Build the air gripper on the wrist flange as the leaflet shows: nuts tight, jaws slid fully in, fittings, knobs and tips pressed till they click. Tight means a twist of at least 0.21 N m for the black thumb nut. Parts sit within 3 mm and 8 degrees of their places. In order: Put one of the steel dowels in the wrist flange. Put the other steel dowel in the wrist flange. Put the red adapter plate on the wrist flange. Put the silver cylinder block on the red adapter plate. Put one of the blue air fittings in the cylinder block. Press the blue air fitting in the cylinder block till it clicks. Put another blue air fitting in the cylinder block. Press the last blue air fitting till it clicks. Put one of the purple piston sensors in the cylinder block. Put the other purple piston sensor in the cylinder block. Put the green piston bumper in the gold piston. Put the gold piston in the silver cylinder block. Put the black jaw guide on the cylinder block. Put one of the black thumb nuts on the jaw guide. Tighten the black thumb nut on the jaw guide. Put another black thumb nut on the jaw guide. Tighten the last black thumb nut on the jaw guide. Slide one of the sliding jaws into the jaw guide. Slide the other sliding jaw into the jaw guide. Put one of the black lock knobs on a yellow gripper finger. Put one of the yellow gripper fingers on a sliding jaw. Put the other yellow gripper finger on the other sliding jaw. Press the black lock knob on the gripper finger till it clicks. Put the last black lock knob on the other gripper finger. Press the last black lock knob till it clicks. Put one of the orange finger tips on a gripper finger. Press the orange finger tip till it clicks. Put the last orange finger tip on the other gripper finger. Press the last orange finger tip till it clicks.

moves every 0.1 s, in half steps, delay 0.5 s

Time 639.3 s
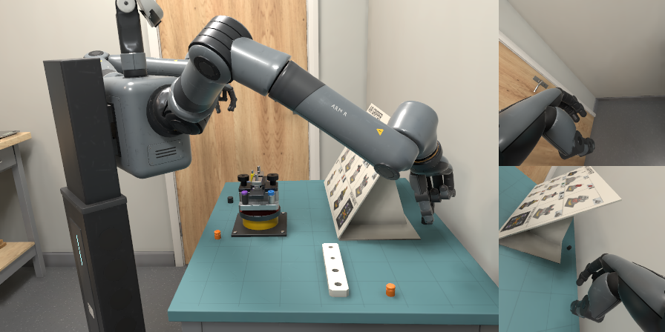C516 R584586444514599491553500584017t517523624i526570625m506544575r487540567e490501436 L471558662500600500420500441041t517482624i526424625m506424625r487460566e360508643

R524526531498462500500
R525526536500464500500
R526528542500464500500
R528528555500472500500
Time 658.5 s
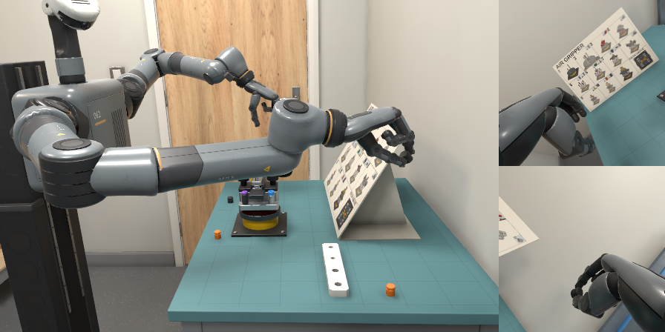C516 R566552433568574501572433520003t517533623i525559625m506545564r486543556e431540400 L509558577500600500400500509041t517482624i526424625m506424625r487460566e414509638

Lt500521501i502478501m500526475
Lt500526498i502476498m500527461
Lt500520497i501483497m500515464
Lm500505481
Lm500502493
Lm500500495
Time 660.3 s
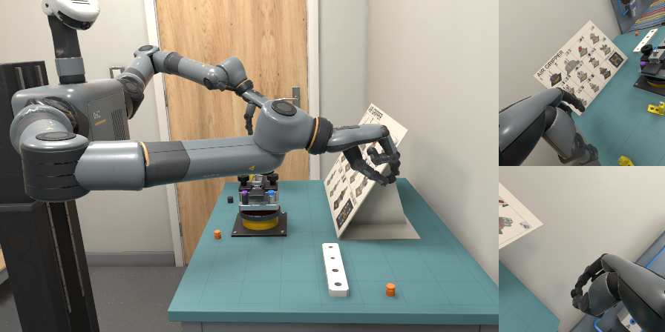C516 R555561429552585495585448505003t517533623i525559625m506545564r486543556e425535396 L505567578500600500410500543039t517492623i527415625m506456575r487460566e408506637

R439540500498508528500e483476494 L491522502500538500500t501491498i499513497m500500498r500500499
R434540501496506530500 L489522502500538500500t500498500i500501500m500500499r500500501
R432538505494506531500 L489524502500538500500t500490498i499508498m500500499r500500499
R434534505494504529500 L489524502500538500500t500502501i501494501m500500501r500500501
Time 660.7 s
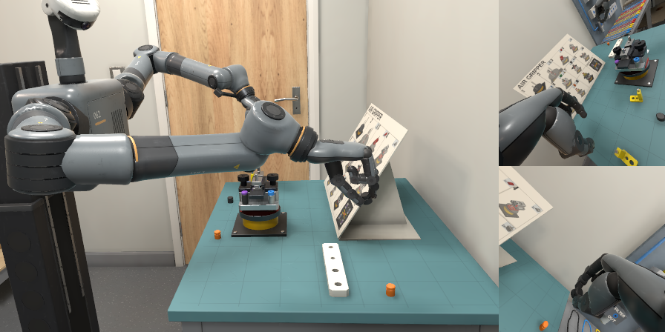C516 R543570428535593490594465498003t517533623i525559625m506545564r486543556e422532394 L503572579500600500425500566020t517480624i526429625m506456575r487460566e408506637

R440526504495502525500 L489524504502538500500
R454518503496502520500 L487526504502536500500t500504501
R471512502497502514500 L487528502500536500500
R488504500t507520493 L489530502500538500500
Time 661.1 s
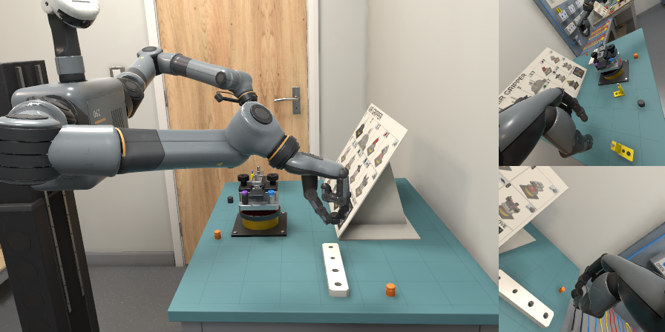C516 R529579428514598486599485494002t516533623i525559625m506545564r486543556e418528392 L500577579500600499446501584013t517475623i525434624m506456574r487460566e411508638

R496502499 L491534502500538502500e529518498
L496538501500528502500
L498536500500518500500
L498526500502508500500
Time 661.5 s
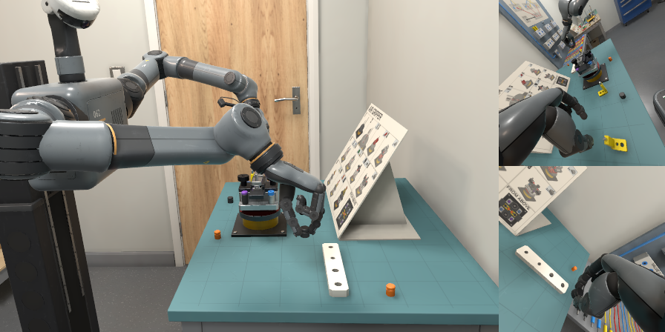C516 R518583428499599483600499492002t516533623i525559625m506545564r486543556e416526392 L498583580500600500471500596017t517477624i526430625m506456575r487460567e416512638

L498510500
hold
hold
L501512506500502500500
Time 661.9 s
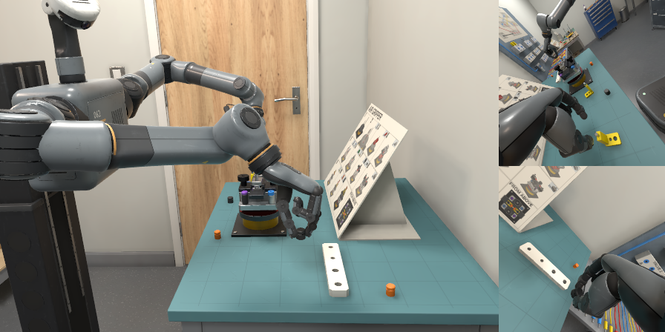C516 R518584428498599483600500492003t517533623i525559625m506545564r486543556e415526392 L497591580499600499492501600017t517477624i526430625m506456575r487460567e421516638

L502528511
L500540508498502500500
L499544504
L500538500
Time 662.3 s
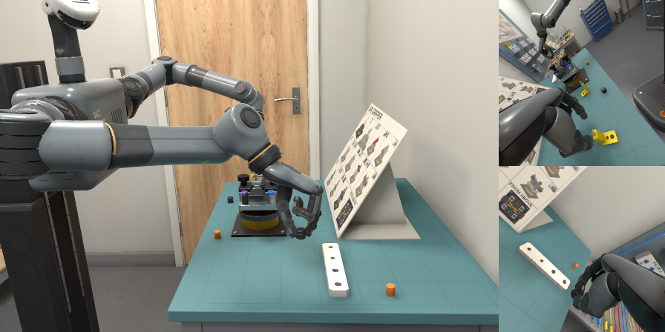C516 R517584428498599483600500492003t517533623i525559625m506545564r486543556e416526392 L496592580499600500493500600017t517477624i526430625m506456575r487460567e422516638

L500528500
L500514500
hold
L498500500
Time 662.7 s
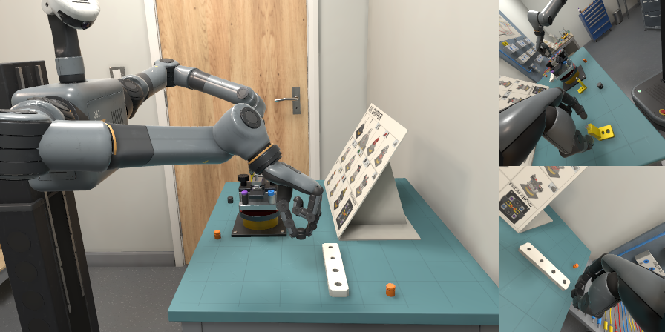C516 R518584428498599483600500492003t517533623i525559625m506545564r486543556e416526392 L497599581500600499495501600017t517477624i526430625m506456575r487460567e423519638

hold
Lt500497500i500502500
Lt500494500i500504500
hold
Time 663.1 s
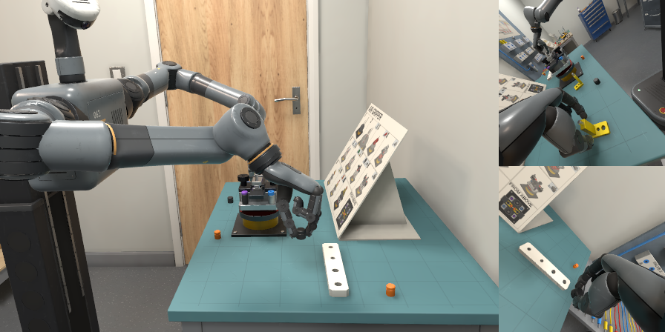C516 R518584428498599483600500492003t517533623i525559625m506545564r486543556e416526392 L497603581500600499495501600017t517477624i526430625m506456575r487460567e424521638

Lt500495500i500504500
Lt500496500i500504500
Lt500496500i500504500
Lt500496500i500504500
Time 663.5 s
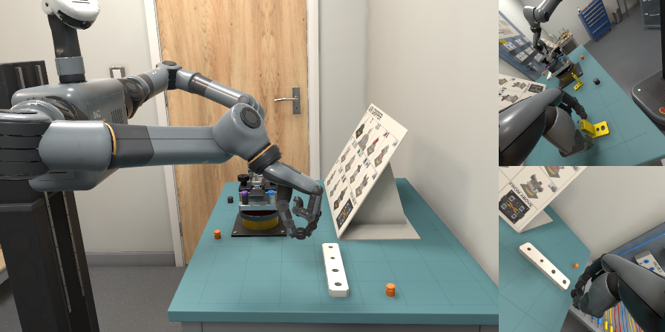C516 R518584428498599483600500492003t517533623i525559625m506545564r486543556e416526392 L496603581500600499495501600014t517474624i525432625m506456575r487460567e424521638

Lt500498500i500502500
Lt500494498i499506498m500500499r500500499
Lt501488496i499512496m500500497r500500497
Lt502483494i499517494
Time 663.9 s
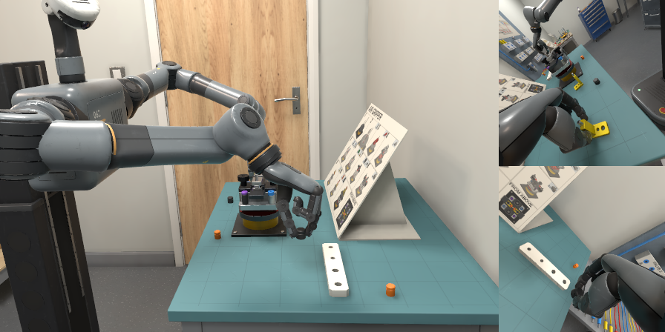C516 R518584428498599483600500492003t517533623i525559625m506545564r486543556e416526392 L496603581500600499495501600006t517469624i525437625m506456575r487460567e424521638

Lm500500497r500500497
L500500500t503483494i498517493m500500497r500500497
Lm500500497r500500497
Lt505484495m500500497r500500497
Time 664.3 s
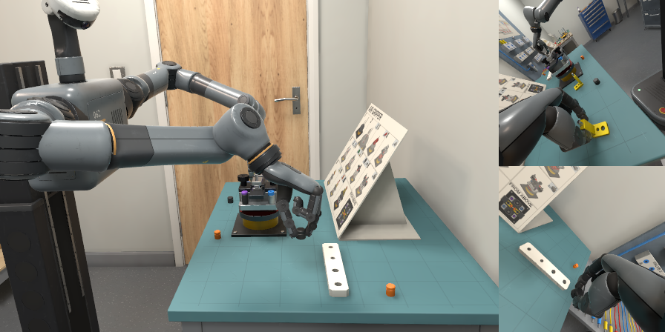C516 R518584428498599483600500492003t517533623i525559625m506545564r486543556e416526392 L496603581500600499495501600003t516467623i525438625m506456574r487460566e424521638

L500498500m500500497r500500497
L500484500
L500468498500496500500m500500497r500499498
L500448490500488500500
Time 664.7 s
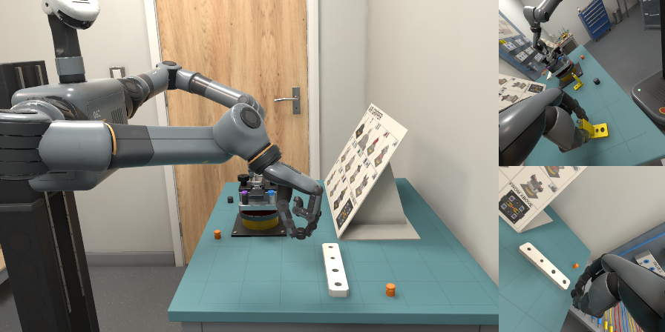C516 R518584428498599483600500492003t517533623i525559625m506545564r486543556e416526392 L496603581500600499495501600002t515466623i525439624m506456570r487460562e424521638

L500432482500480500500
L501424465500472500500t505483494m500499498r500499499
L502428451500466500500
L504436442500462500500
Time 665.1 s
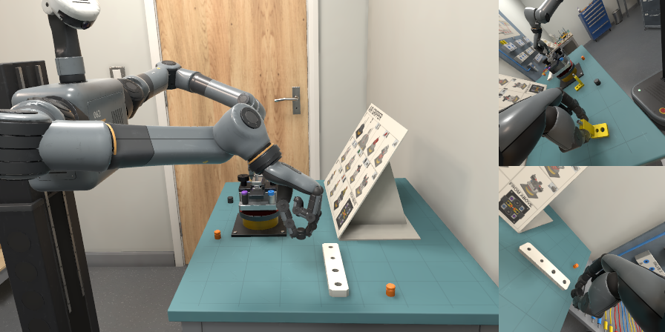C516 R518584428498599483600500492003t517533623i525559625m506545564r486543556e416526392 L497600581500600499494501600002t515466623i525439624m506456566r487460559e423519638

L504448440500462500500r500499499
L506456438500462500500
L510462439500462500500
L515466438498462500500
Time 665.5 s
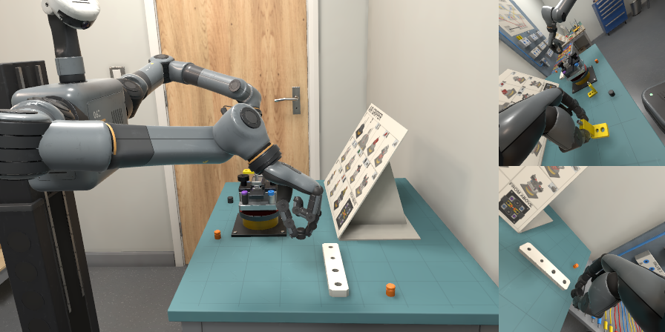C516 R517584428498599483600500492003t517533623i525559625m506545564r486543556e416526392 L497585574500600500475500597002t516466623i525439624m506455564r487458557e418513638

L518468438498462500500
L518470438498462500500
L519470436500462500500
L513470437500460500500e559516479
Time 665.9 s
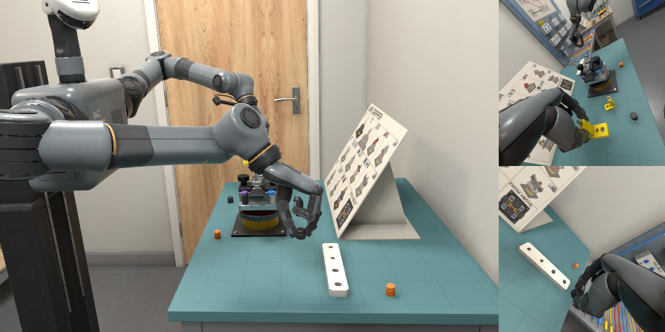C516 R517584428498599483600500492003t517533623i525559625m506545564r486543556e416526392 L498575561500600501449499586002t516466623i525439624m506455563r486457557e419512638

L507468436500460500500
L497468436498462498500
L490470439498462500500
L485470442500462500500
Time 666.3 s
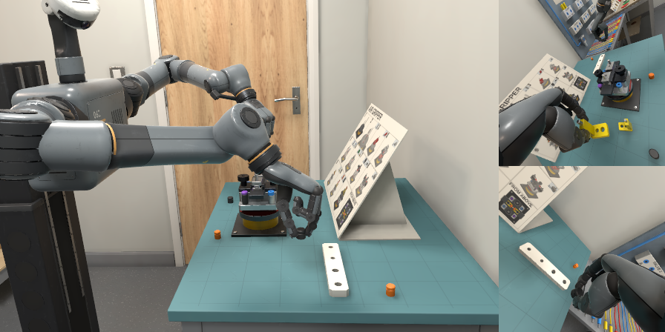C516 R518584428498599483600500492003t517533623i525559625m506545564r486543556e416526392 L502569548500600500427499568002t516466623i525439624m506455563r486457557e429517635

L483468444500462500500
L483468442500462500500
L488468438500462500500
L495468432500462500500t506483494e568482414
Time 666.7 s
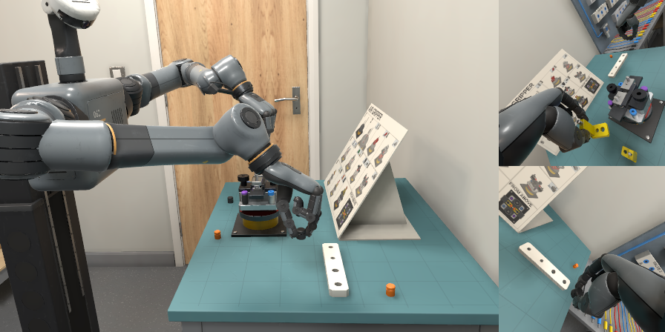C516 R518584428498599483600500492003t517533623i525559625m506545564r486543556e416526392 L502562535500600500411500545002t516466623i525439624m506455563r486457557e442519629

L498472426500462500500e564478403
L500490420502464500500e560486396
L499512422500466500500e547492397
L501534443500472500500e531506425
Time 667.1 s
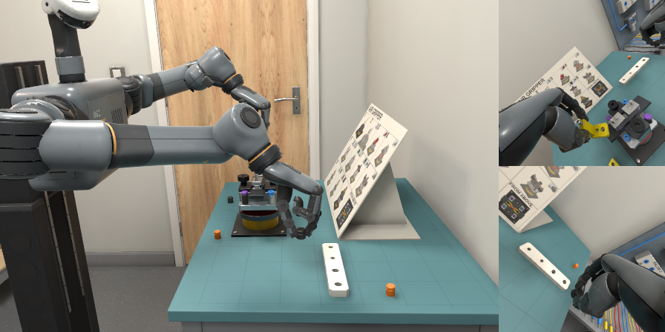C516 R517584428498599483600500492003t517533623i525559625m506545564r486543556e416526392 L499555522500600500402500518002t516466623i525439624m506455563r486457557e456519616

R500498502 L502548470500480500500
R501496504500498500500 L500548492500488500500
L500536500
L500518502
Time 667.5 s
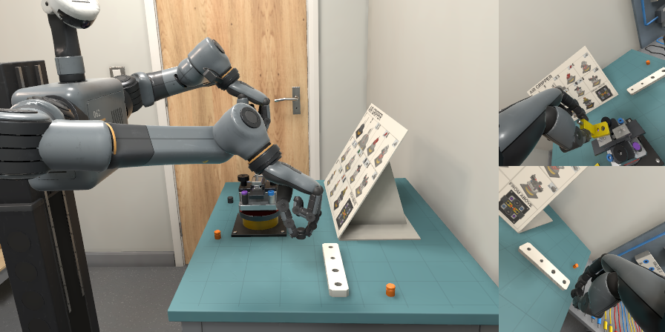C516 R518584428498599483600500492003t517533623i525559625m506545564r486543556e416526392 L499553506500600500400500491003t517467623i525439624m506455563r486457557e469516595

L500506500
hold
R498500498
L498500502
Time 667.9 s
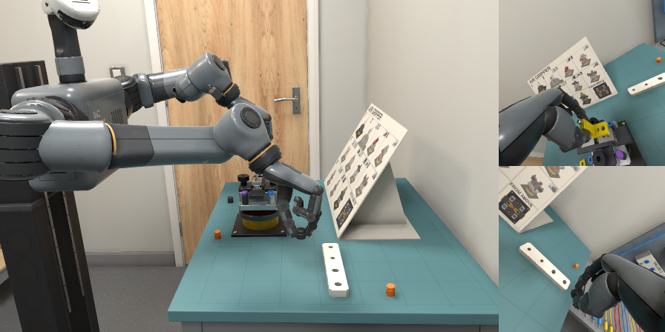C516 R518583429498599483600500493003t517533623i525559625m506545564r486543556e416526392 L500562502500600501402500480003t517467623i525439624m506455563r486457557e471520588

L495504505499500496500
L495506507499498494500
L495504507
hold
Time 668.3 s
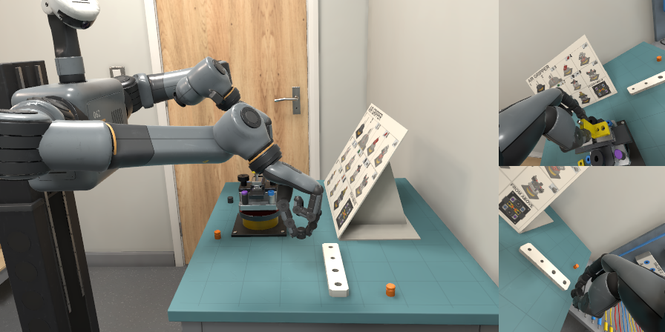C516 R518583428498599483600500493003t517533623i525559625m506545564r486543556e416526392 L500563502500600501402500481003t517467623i525439624m506455563r486457557e471520589

L500500500
hold
hold
R500500502 L500500500500502500500
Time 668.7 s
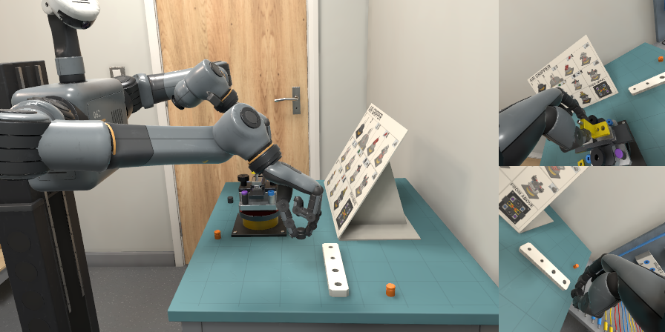C516 R518583428498599483600500493003t517533623i525559625m506545564r486543556e415526392 L499564503502600500402502480003t517467623i525439624m506455563r486457557e471521590

L502500500
hold
hold
L500502500
hold
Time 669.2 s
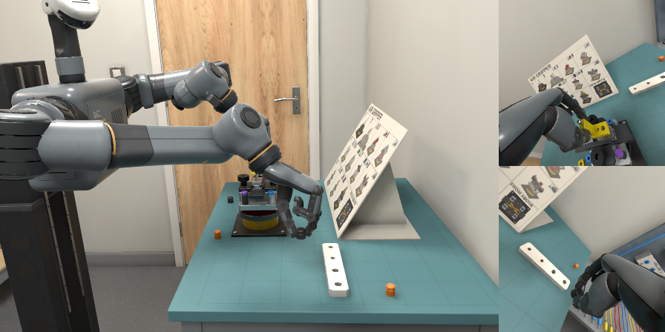C516 R518584428498599483600500493003t517533623i525559625m506545564r486543556e415526392 L499564503502600500402502480003t517467623i525439624m506455563r486457557e471521590

L500504500
hold
L500502502
L498502502
L498504500
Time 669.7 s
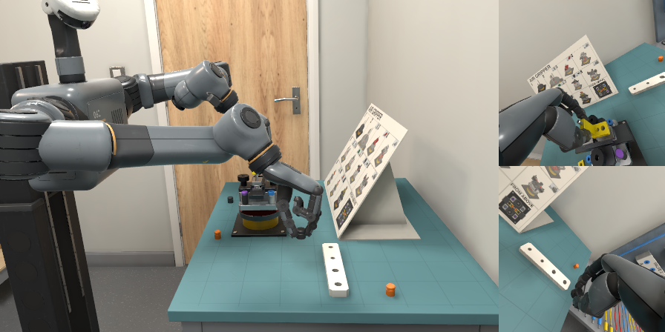C516 R518584428498599483600500493003t517533623i525559625m506545564r486543556e416526392 L499564503502600500402502481003t517467623i525439624m506455563r486457557e471521590

L500504500
hold
hold
hold
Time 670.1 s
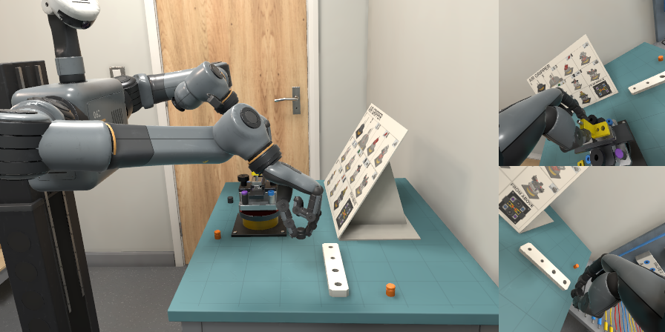C516 R518584428498599483600500493003t517533623i525559625m506545564r486543556e416526392 L499565503502600500402502481003t517467623i525439624m506455563r486457557e471521590

L500500500498500498500
L498500500
L498504502
L500508502t503483494
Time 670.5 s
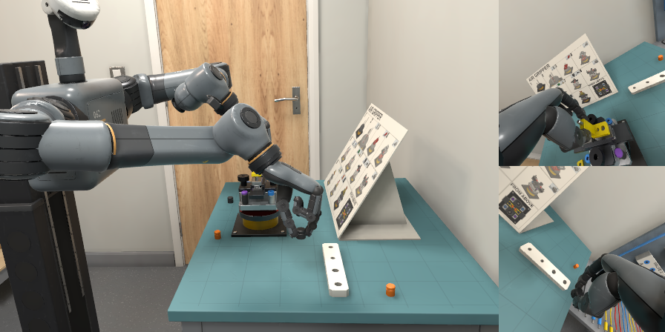C516 R518584428498599483600500493003t517533623i525559625m506545564r486543556e416526392 L499565503502600500402502481003t517467623i525439624m506455563r486457557e471522590

L500510500
L500510500
L500510500
L498510500500502500500
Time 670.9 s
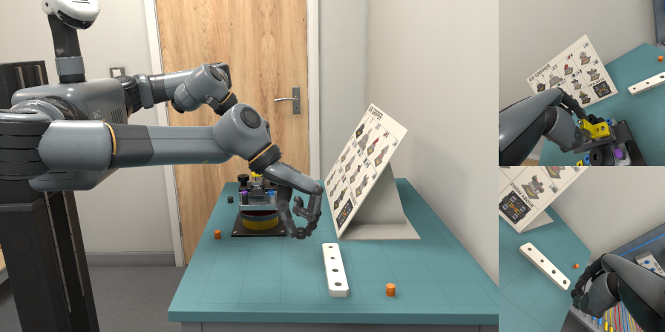C516 R518584428498599483600500493003t517533623i525559625m506545564r486543556e416526392 L499566503503600500402503481003t517467623i525439624m506455563r486457557e471522590

L498508500
hold
hold
Lt504487496i499513495
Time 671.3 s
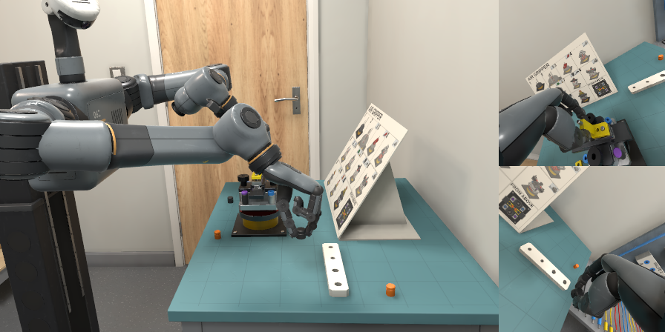C516 R518584428498599483600500493003t517533623i525559625m506545564r486543556e416526392 L499568503503600500402503481003t516466623i525439624m506455563r486457557e471523591

Lt501496499i499505499
Lt500501500i500499500
Lt500501500i500499500
Lt500502500i500499500
Lt500502500i500498500
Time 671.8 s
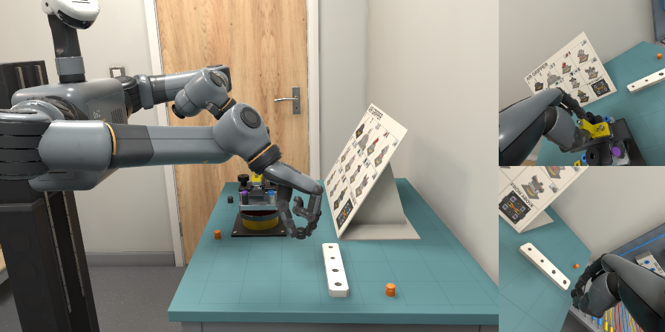C516 R518584428498599483600500493003t517533623i525559625m506545564r486543556e416526392 L499569503503600500402503481003t516466623i525439624m506455563r486457557e471524591

Lt500503500i500497500
hold
L500500500t500503500i500499500m500501505r500501504
Lm500502507r500501505
Lt501502500m500502507r500501505
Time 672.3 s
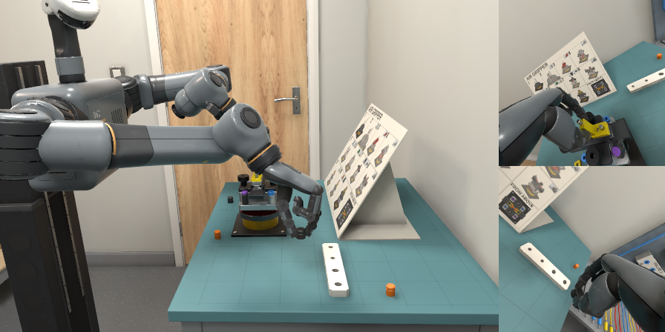C516 R518584428498599483600500493003t517533623i525559625m506545564r486543556e416526392 L499569503503600500402503481006t516469623i525437625m506455563r486457557e471524591

Lm500500506r500501505
Lm500499504r500501505
Lm500499503
hold
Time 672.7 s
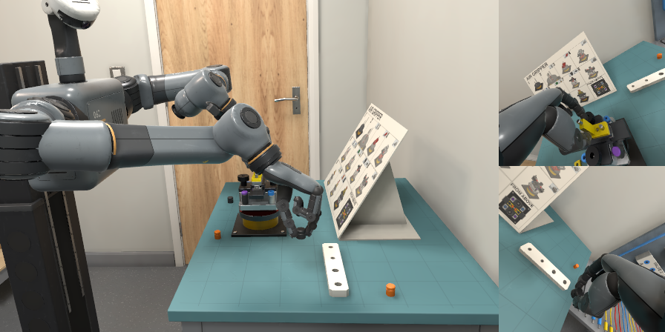C516 R518584428498599483600500493003t517533623i525559625m506545564r486543556e416526392 L499569503503600500402503481010t516472623i525434625m506456566r487458559e471524591

L500496500t500503500i501497500r500500501
L500482500t500504500i501496500
L500464500
L500444502500508500500e494470509
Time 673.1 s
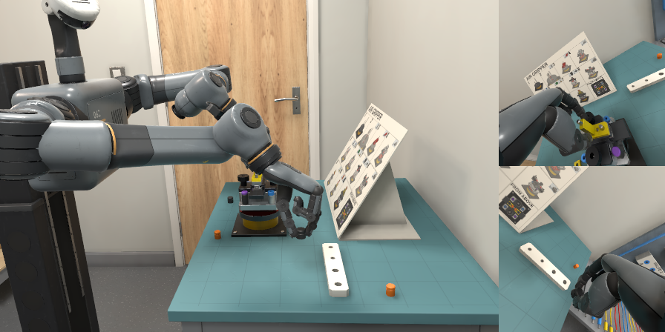C516 R518584428498599483600500493003t517533623i525559625m506545564r486543556e416526392 L499569503503600500402503481011t517473623i525434625m506456574r487459565e471524591

L498434508500518502500e487464522
L493442525500528502500
L489462543502534500500
L490490551500536500500
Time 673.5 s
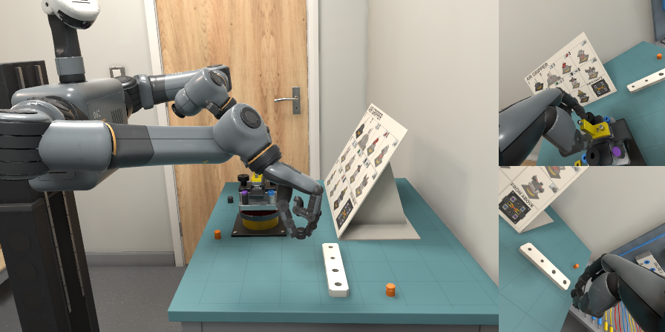C516 R518584428498599483600500493003t517533623i525559625m506545564r486543556e416526392 L499567503503600500402503481016t517476623i526431625m506456575r487460567e471522591

L492514551500536502500
L495526544500536502500
L501530537502536500500
L506532530502538500500
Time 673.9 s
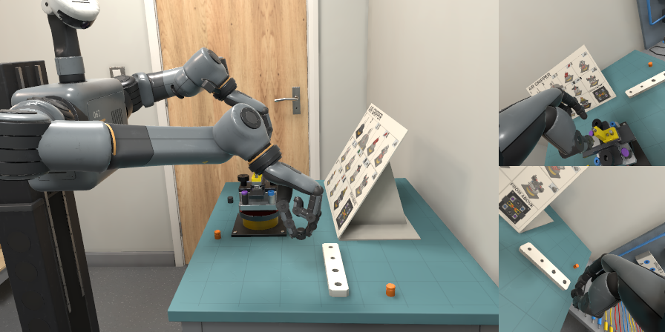C516 R517584428498599483600500493003t517533623i525559625m506545564r486543556e415526392 L498555506503600499400503497017t517477623i526430625m506456575r487460567e467517600

L511532529500538500500
L513532529500536502500
L514534529500536502500
L512536531500536502500
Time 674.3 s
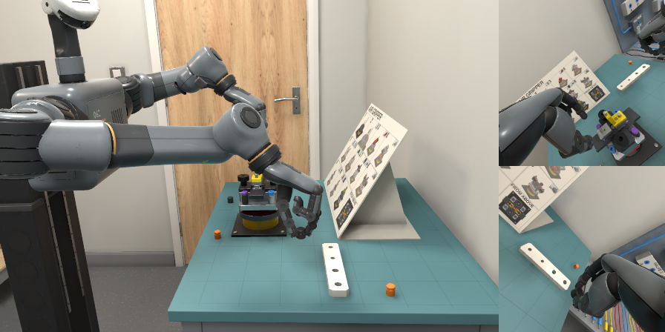C516 R518584429498599483600500493003t517533623i525559625m506545564r486543556e416526392 L497557516502600499403502524017t517477623i526430625m506456575r487460567e457520615

L505538534500536500500e462496529
L497540534500536500500
L491544535500538500500
L483552535502538500500
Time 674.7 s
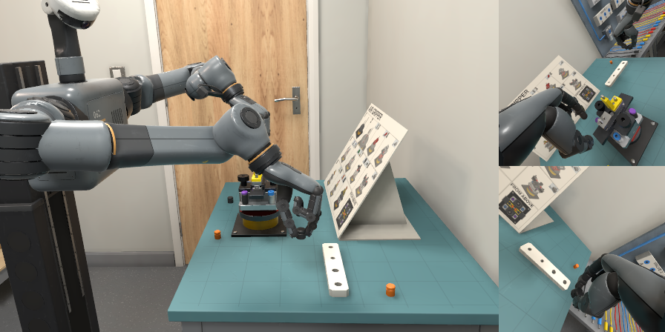C516 R518584428498599483600500493003t517533623i525559625m506545564r486543556e415526392 L499564523501600499413501549017t517477623i526430625m506456575r487460567e449523624

L477556532502536500500
L473558525500532500500
L472558517500528500500
L478550510502518500500
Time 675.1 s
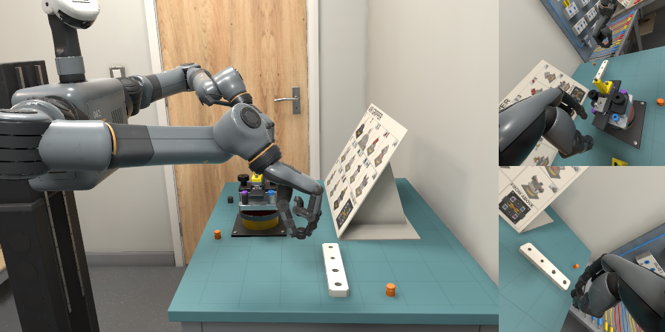C516 R518584428498599483600500493003t517533623i525559625m506545564r486543556e416526392 L499573529500600499430500571017t517477623i526430625m506456575r487460567e441523630

L485538505502510502500
L491522502
hold
hold
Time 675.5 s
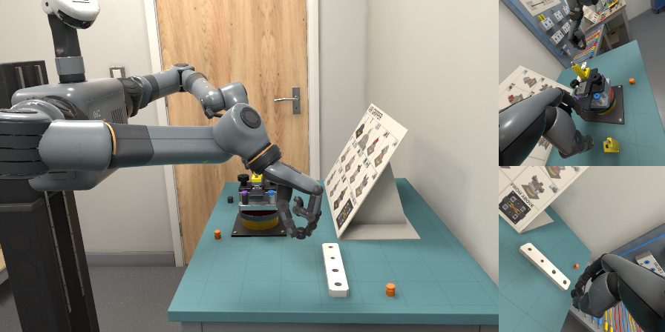C516 R518584428498599483600500493003t517533623i525559625m506545564r486543556e416526392 L494585536500600500450500587017t517477623i526430625m506456575r487460567e436524633

hold
hold
L500514500498500498500
L500530502
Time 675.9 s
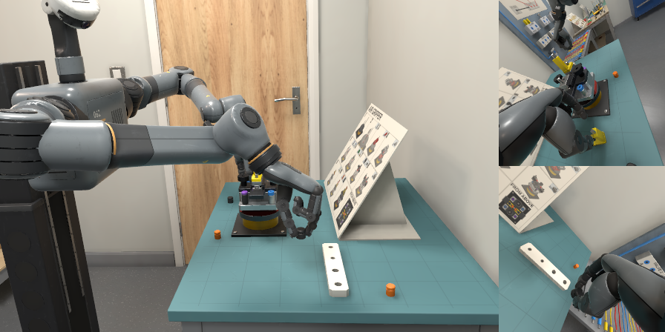C516 R518584428498599483600500493003t517533623i525559625m506545564r486543556e416526392 L491592537499600500456499590017t517477623i526430625m506456575r487460567e436525634

L500542502498502500500
L500546500
L500540502
L500526500
L500514500
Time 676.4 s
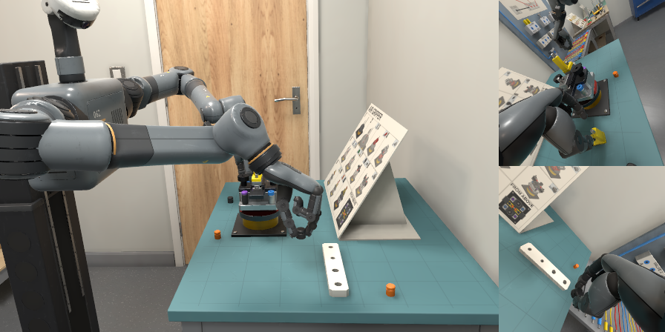C516 R518584428498599483600500493003t517533623i525559625m506545564r486543556e416526392 L491594537500600500456500590017t517477623i526430625m506456575r487460567e435527634

hold
hold
hold
Lt500495500i500504500
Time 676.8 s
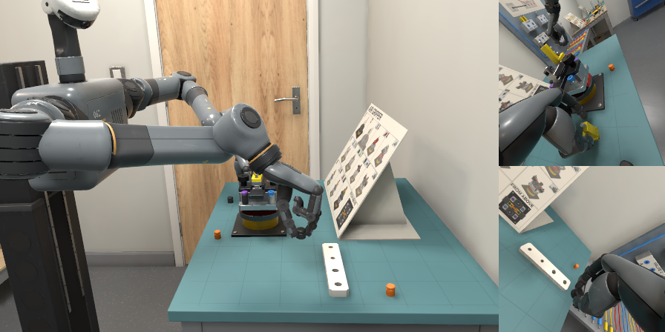C516 R518584428498599483600500493003t517533623i525559625m506545564r486543556e416526392 L491602537500600499457501590017t517477623i526430625m506456575r487460567e436531633

hold
Li500505500
Lt500497500i500505500
Lt500497500i500505500
Li500505500
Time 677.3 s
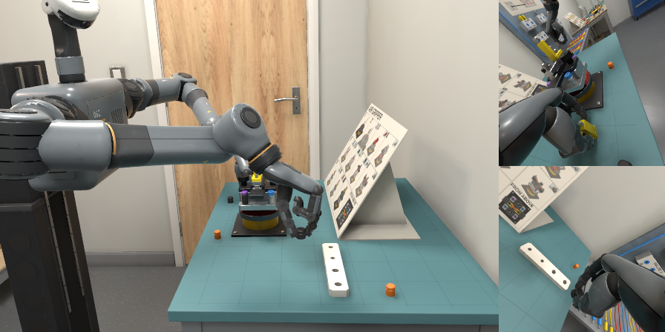C516 R518584428498599483600500493003t517533623i525559625m506545564r486543556e416526392 L491603537500600499457501590016t517476623i526431625m506456575r487460567e437532633

Lt500497500i500505500
Lt500499500i500501500
Lt500495499i499506498r500500499
Lt501488496i499512495m500500497r500500497
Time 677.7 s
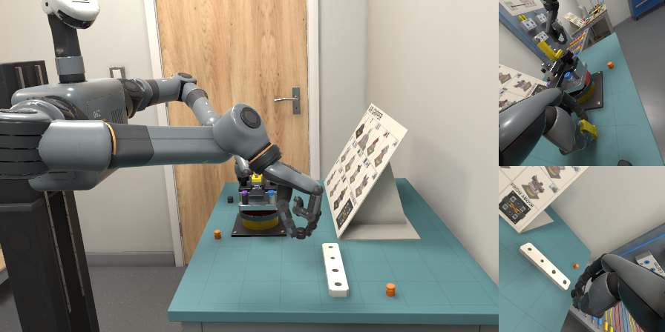C516 R518584428498599483600500493003t517533623i525559625m506545564r486543556e416526392 L491603537500600499457501590008t517471623i525437625m506456575r487460567e437532633

Lt502482494i499517493
Lm500500497r500500497
Li499517493m500500497r500500497
Lm500500497r500500497
